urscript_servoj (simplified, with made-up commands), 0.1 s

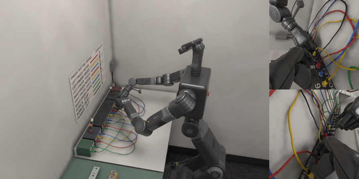R joints 47 26 -43 54 83 -52 -112, 629 -201 31, 62 -1 -79, -12 99 -10, 0, tips 19 36 105, 19 54 107, 6 45 63, -10 43 56, -22 42 51. L joints 45 10 -55 74 39 -42 -48, 585 -49 76, 62 4 -79, -11 99 -4, 4, tips 17 -33 106, 18 -61 108, 6 -44 74, -10 -40 66, -21 -39 60. Torso joints 364. Base. Camera -141 1465 1296, 30 -80 -53, -94 -34 -1
right: servoj([0.8193, 0.4585, -0.7548, 0.9437, 1.4450, -0.9084, -1.9608])
right: rq_move(255)
right: set_thumb([0.019, 0.036, 0.105])
right: set_index([0.019, 0.054, 0.107])
right: set_middle([0.006, 0.045, 0.063])
right: set_ring([-0.010, 0.043, 0.056])
right: set_little([-0.022, 0.042, 0.051])
left: servoj([0.7827, 0.1708, -0.9592, 1.2865, 0.6733, -0.7400, -0.8460])
left: rq_move(244)
left: set_thumb([0.017, -0.033, 0.106])
left: set_index([0.018, -0.061, 0.108])
left: set_middle([0.006, -0.044, 0.074])
left: set_ring([-0.010, -0.040, 0.066])
left: set_little([-0.021, -0.039, 0.060])
set_torso([0.364])
set_base([0.000, 0.000, 0.0000])

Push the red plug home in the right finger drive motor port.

right: servoj([0.8134, 0.4654, -0.7529, 0.9623, 1.4409, -0.8999, -1.9489])
right: rq_move(249)
right: set_thumb([0.017, 0.033, 0.106])
right: set_index([0.018, 0.061, 0.107])
right: set_middle([0.006, 0.044, 0.068])
right: set_ring([-0.010, 0.041, 0.062])
right: set_little([-0.021, 0.040, 0.056])
left: servoj([0.7828, 0.1710, -0.9593, 1.2852, 0.6743, -0.7396, -0.8470])
left: set_index([0.018, -0.062, 0.108])
left: set_little([-0.021, -0.039, 0.059])
set_base([0.000, 0.000, -0.0001])
